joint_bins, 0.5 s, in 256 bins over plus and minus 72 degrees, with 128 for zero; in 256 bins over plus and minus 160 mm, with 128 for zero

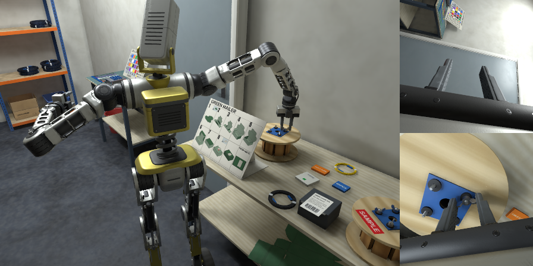R joints 37 128 -106 89 140 -41 139, 6 -659 945, 0 0 -100, -46 -89 0, 33. L joints -52 57 47 120 -26 20 4, 419 394 1129, 91 -41 0, 0 0 100, 50. Torso joints 479. Base. Camera -1119 223 1620, 84 -29 -46, -34 -94 -2

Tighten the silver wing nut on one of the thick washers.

128 128 128 128 127 128 127 99 128 128 128 128 128 128 128 116 128 128 128 128
